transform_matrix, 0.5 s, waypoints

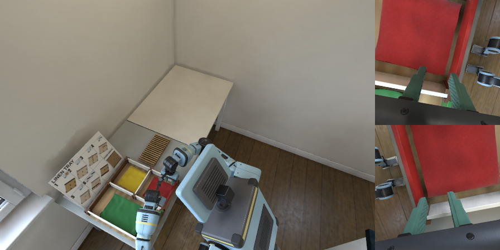R 512 -77 881, 0 13 -99, 100 2 0, 35. L 507 62 881, 1 -26 -97, -100 -1 0, 40. Base. Camera 195 424 2191, 25 -59 -77, -90 -43 4
right matrix: -0.016 1.000 0.001 0.512 0.992 0.016 0.125 -0.077 0.125 0.003 -0.992 0.881; gripper: 0.035
left matrix: 0.012 -1.000 0.005 0.507 -0.966 -0.013 -0.258 0.062 0.258 -0.002 -0.966 0.881; gripper: 0.040
base: 0.000 0.000 0.000

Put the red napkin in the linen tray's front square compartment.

right matrix: -0.015 1.000 -0.001 0.498 0.992 0.015 0.124 -0.104 0.124 0.001 -0.992 0.935; gripper: 0.055
left matrix: 0.012 -1.000 0.005 0.499 -0.966 -0.013 -0.258 0.086 0.258 -0.002 -0.966 0.936; gripper: 0.055
